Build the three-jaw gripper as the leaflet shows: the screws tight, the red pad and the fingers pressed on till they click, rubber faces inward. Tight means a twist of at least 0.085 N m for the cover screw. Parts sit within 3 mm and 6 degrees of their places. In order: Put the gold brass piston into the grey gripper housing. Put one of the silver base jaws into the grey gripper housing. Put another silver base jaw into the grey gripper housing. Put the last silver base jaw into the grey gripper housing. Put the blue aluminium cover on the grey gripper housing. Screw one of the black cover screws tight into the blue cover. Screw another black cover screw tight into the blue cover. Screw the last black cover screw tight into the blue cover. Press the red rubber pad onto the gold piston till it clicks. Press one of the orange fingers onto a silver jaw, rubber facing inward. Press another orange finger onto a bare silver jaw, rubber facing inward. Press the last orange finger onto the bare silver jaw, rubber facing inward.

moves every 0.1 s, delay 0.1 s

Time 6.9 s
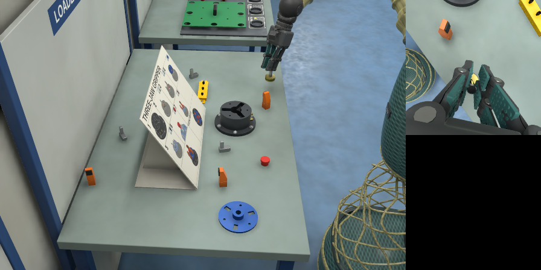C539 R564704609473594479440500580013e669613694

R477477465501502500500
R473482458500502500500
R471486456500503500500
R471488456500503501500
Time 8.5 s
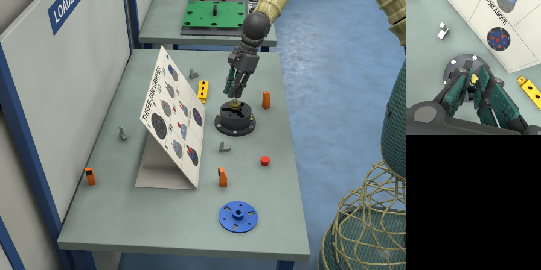C539 R527697552471594483450500586013e618591641

hold
hold
R502504501
R503509502500499501500
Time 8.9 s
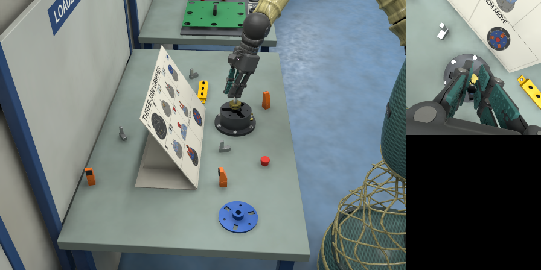C539 R527698552471594483450500587013e618591641

R502507502
R501502501500500500500
hold
hold
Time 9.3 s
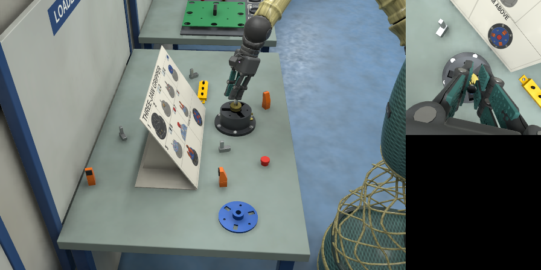C539 R528700552471594483450500587013e617591641

hold
R501500499
R501501499
R500502499
R500502500
R500502500
